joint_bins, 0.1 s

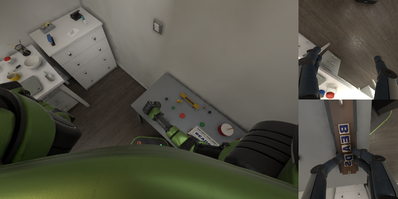R joints -43 -2 78 -38 -75 -88, 381 -15 71, -5 4 -100, -77 64 6, 16, tips 0 -17 145, 12 16 146, -12 15 147. L joints 65 31 65 -38 -110 -74, 251 741 262, 0 0 -100, -100 0 0, 126, tips 0 75 145, 12 -74 147, -12 -74 147. Torso joints 828. Base. Camera 91 8 1029, 39 3 -92, 8 -100 0

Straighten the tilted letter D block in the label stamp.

130 128 127 131 129 126 2 128 128 128 128 128 128 128 128 128 128 128 128 128 128 128 255 128 128 128 128 128 128 128 128 128 128 128 128 128
